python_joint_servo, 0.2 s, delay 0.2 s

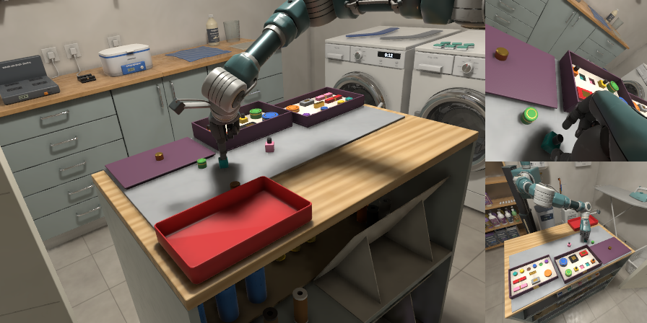R joints 94 49 -119 91 -121 90 -49, 559 -359 56, 1 -7 -100, 12 -99 7, 18, tips 15 24 124, 15 70 125, 6 43 74, -10 40 66, -22 39 60. Torso joints 725. Base. Camera 514 498 449, 0 -89 -45, -99 6 -10
arm.servo_j([1.640, 0.862, -2.069, 1.587, -2.111, 1.579, -0.849])
arm.gripper.move(0.018)
arm.move_thumb(0.015, 0.024, 0.124)
arm.move_index(0.015, 0.070, 0.125)
arm.move_middle(0.006, 0.043, 0.074)
arm.move_ring(-0.010, 0.040, 0.066)
arm.move_little(-0.022, 0.039, 0.060)
torso.move(0.725)
base.move(0.000, 0.000, 0.000)

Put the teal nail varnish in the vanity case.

arm.servo_j([1.601, 0.841, -2.069, 1.553, -2.110, 1.563, -0.819])
arm.gripper.move(0.020)
arm.move_thumb(0.015, 0.022, 0.124)
arm.move_index(0.015, 0.071, 0.125)
arm.move_middle(0.006, 0.044, 0.074)
arm.move_little(-0.021, 0.039, 0.060)
